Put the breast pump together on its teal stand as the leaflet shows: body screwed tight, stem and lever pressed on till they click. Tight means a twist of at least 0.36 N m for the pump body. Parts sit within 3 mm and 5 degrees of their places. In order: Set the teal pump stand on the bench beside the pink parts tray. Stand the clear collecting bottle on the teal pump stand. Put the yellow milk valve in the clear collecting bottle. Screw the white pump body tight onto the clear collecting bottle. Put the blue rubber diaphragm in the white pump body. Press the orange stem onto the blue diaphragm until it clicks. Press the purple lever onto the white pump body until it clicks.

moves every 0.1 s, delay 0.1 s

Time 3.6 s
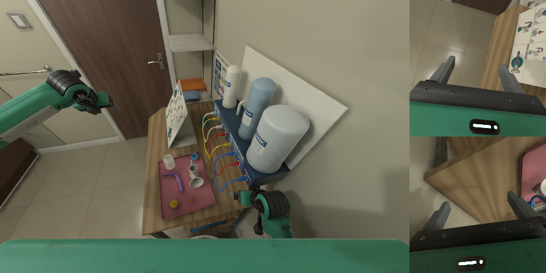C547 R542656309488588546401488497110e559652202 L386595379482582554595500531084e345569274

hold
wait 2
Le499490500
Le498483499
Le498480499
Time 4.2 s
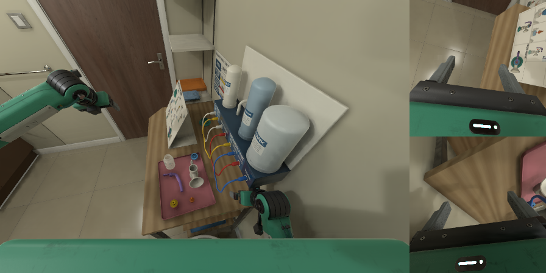C547 R542656309488588546401488497110e559652202 L386595379483582554595500531084e344567273

Le498482498
Le500482500
Re499499500 Le500483500
Re499501501 Le500481500
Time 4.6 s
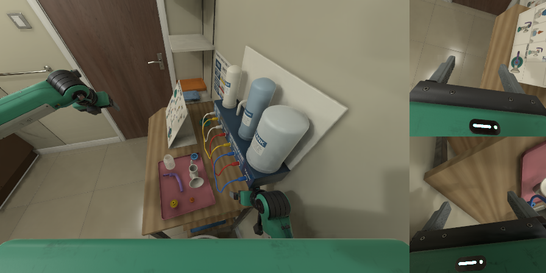C547 R542657309488588546401488497110e559652202 L386595379482582555595500531084e343560273

Le501480500
Le501483500
Le501484500
Le502483501
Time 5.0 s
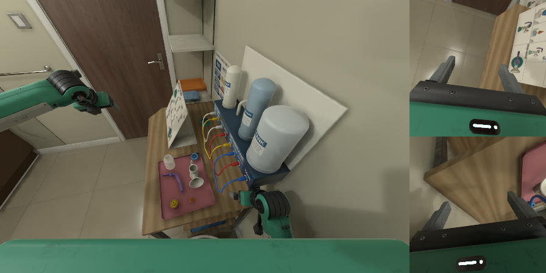C547 R542657309488588546401488497110e559652202 L386595379482582554595500531084e343552272

Le502481500
Le503481501
L502498499e503482501
Le503481500
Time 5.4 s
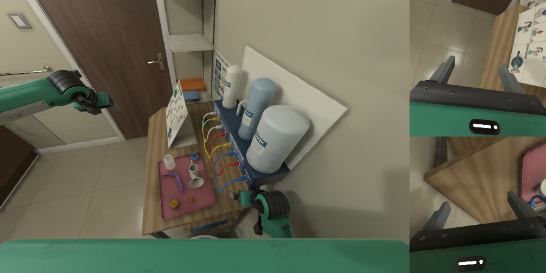C547 R542657309488588546401488497110e559652202 L386595379482582555595500531084e344545272

Le505480502
Le505478501
hold
hold
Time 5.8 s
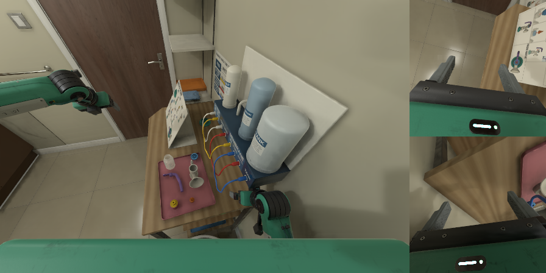C547 R542657309488588546401488497110e559652202 L386595379482582555595500531084e346536272

hold
hold
B499501498
B495506492
